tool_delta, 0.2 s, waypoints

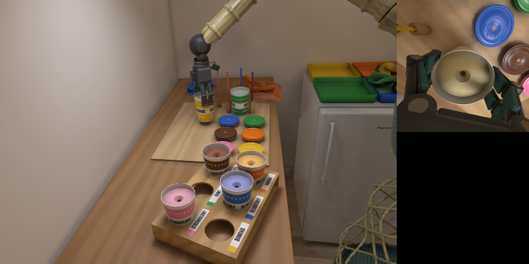R -16 510 1183, 0 100 0, 29 0 -96, 83. Camera 1438, -4 49 87, 100 8 0

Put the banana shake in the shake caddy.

R500499469500500500496
